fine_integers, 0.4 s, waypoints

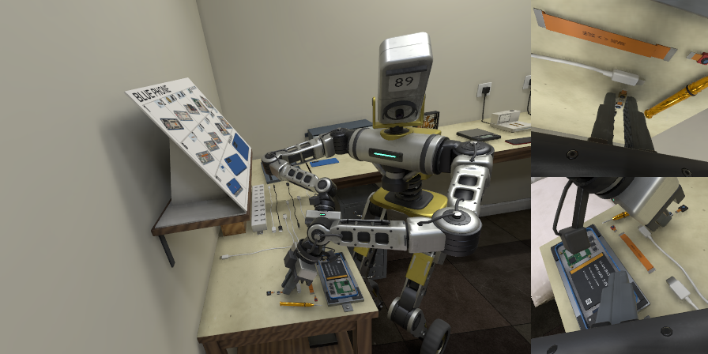R 442 -18 56, 67 41 -62, 52 -85 0, 0. L 591 -23 17, 45 -32 -84, 57 82 0, 12. Base. Camera 899 425 612, -51 -75 -41, -77 62 -17
44174,-1751,5648,-25368,-7129,-12326,0,59116,-2278,1730,7726,24640,-2352,1180,0,0,0

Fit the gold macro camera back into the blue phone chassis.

44175,-1756,5647,-25370,-7131,-12327,0,59140,-2219,1927,7719,24642,-2349,779,-7,2,-1
